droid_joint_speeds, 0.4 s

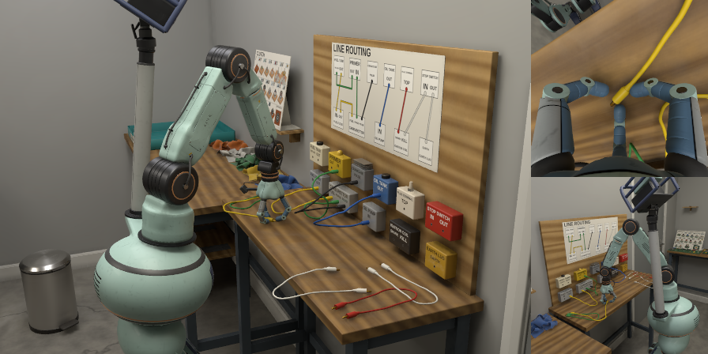R joints -26 23 125 -8 25 -1, 338 174 2, 0 0 -100, 82 57 0, 32, tips 0 -25 133, 20 12 133, -20 12 133. Torso joints 280. Base. Camera -288 -1510 714, 33 90 -29, 94 -35 -2

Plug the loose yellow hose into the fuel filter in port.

[-0.01, -0.25, -0.04, 0.06, 0.28, -0.06, 0.77, 0.000, 0.000, 0.000, 0.000, 0.000, 0.000, 0.000, 0.000, 0.000, 0.000, 0.000, 0.000, 0.000]
